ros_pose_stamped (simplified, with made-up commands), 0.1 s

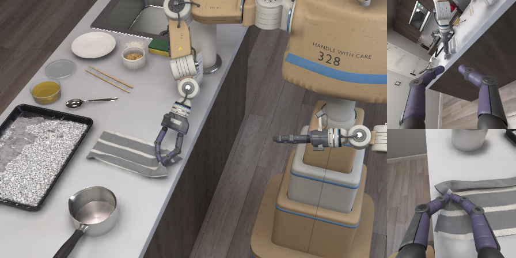R 458 -503 952, 74 -14 -65, -23 -97 -4, 0, tips 0 -9 147, 0 7 148. L 345 -158 1032, 14 -97 -20, -66 7 -75, 28, tips 0 22 146, 0 -22 147. Camera 1513 -12 2239, -66 -24 -71, -32 95 -2
right_pose: {position: {x: 0.4576, y: -0.5029, z: 0.9523}, orientation: {x: 0.902, y: -0.112, z: 0.415, w: 0.028}}
right_gripper: {position: 0.0000}
right_thumb: {thumb_x: 0.0000, thumb_y: -0.0094, thumb_z: 0.1473}
right_index: {index_x: 0.0000, index_y: 0.0067, index_z: 0.1479}
left_pose: {position: {x: 0.3451, y: -0.1584, z: 1.0321}, orientation: {x: 0.316, y: -0.709, z: 0.606, w: 0.174}}
left_gripper: {position: 0.0278}
left_thumb: {thumb_x: 0.0000, thumb_y: 0.0224, thumb_z: 0.1458}
left_index: {index_x: 0.0000, index_y: -0.0220, index_z: 0.1470}

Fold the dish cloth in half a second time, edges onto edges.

right_pose: {position: {x: 0.4558, y: -0.5071, z: 0.9579}, orientation: {x: 0.901, y: -0.115, z: 0.417, w: 0.027}}
right_thumb: {thumb_x: 0.0000, thumb_y: 0.0100, thumb_z: 0.1380}
right_index: {index_x: 0.0000, index_y: -0.0194, index_z: 0.1337}
left_pose: {position: {x: 0.3448, y: -0.1585, z: 1.0322}, orientation: {x: 0.316, y: -0.709, z: 0.606, w: 0.174}}
left_gripper: {position: 0.0280}
left_thumb: {thumb_x: 0.0000, thumb_y: 0.0224, thumb_z: 0.1459}
left_index: {index_x: 0.0000, index_y: -0.0219, index_z: 0.1470}
